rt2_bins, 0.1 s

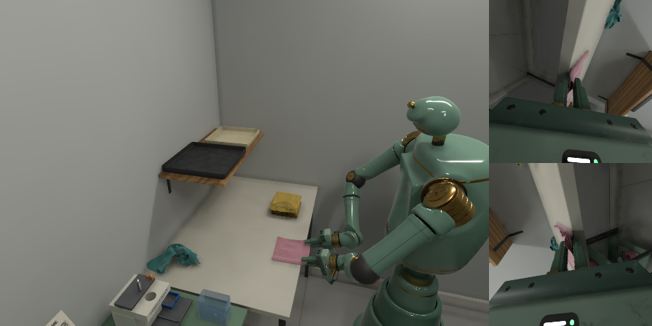R 467 -52 12, 94 1 -34, -34 0 -94, 12. L 465 70 12, 93 -17 -34, 34 0 94, 12. Base. Camera 374 1133 1010, 29 -85 -43, -95 -31 -3

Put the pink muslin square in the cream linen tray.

0 128 128 128 128 128 128 233 128 128 128 128 128 128 235 128 128 128
